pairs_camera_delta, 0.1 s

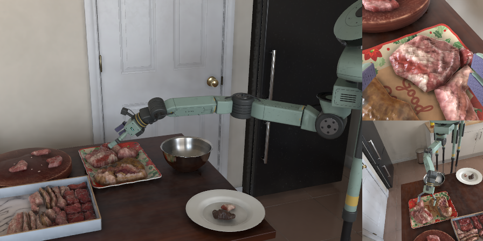R -285 80 1831, -77 52 36, 14 -42 90, 118. Camera 814, 1 -94 -34

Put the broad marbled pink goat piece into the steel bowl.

position x=-7 y=+17 z=+13 rotation rx=+0.4 ry=-0.5 rz=+1.4
